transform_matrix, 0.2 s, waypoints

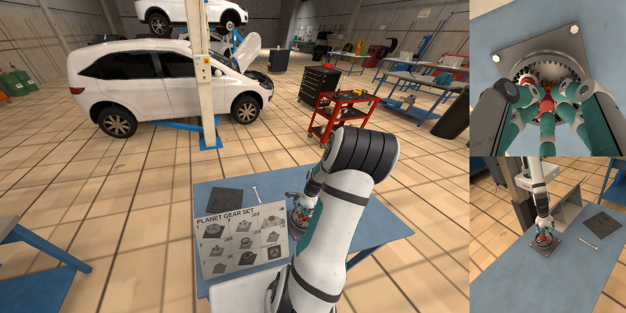R 408 -293 127, 0 0 -100, 28 -96 0, 22, tips 0 -19 147, 18 -6 146, 11 15 146, -11 15 146, -18 -6 147. Base. Camera 25 165 883, 76 -18 -63, -23 -97 0
matrix: 0.959 0.282 -0.003 0.408 0.282 -0.959 -0.004 -0.293 -0.004 0.003 -1.000 0.127; gripper: 0.022; thumb: 0.000 -0.019 0.147; index: 0.018 -0.006 0.146; middle: 0.011 0.015 0.146; ring: -0.011 0.015 0.146; little: -0.018 -0.006 0.147
base: 0.000 0.000 0.000

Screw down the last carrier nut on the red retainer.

matrix: 0.744 0.668 -0.002 0.412 0.668 -0.744 0.004 -0.295 0.001 -0.004 -1.000 0.126; thumb: 0.000 -0.019 0.146; middle: 0.011 0.016 0.146; ring: -0.012 0.015 0.147
